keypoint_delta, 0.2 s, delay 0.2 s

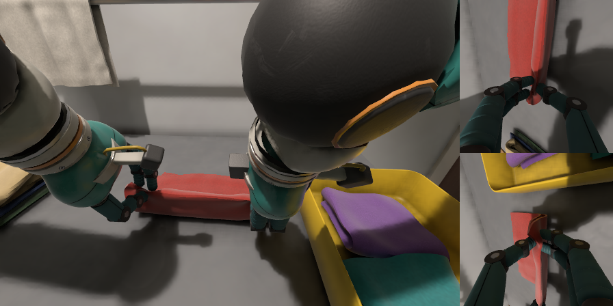R 50 204 217, 4 84 54, -6 54 -84, 1, tips 0 -7 144, 12 11 146, -12 11 145. L -138 204 232, 9 84 53, -5 54 -84, 4, tips 0 7 144, 12 -11 147, -12 -17 145. Base. Head 4 30. Camera 1060, 0 50 87, 100 0 0

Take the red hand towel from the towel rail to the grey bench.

R498532474500503496501498504t500509496i500491497m500492497 L498532474500497503499502496t500489495i500512495m500505498 B500500500
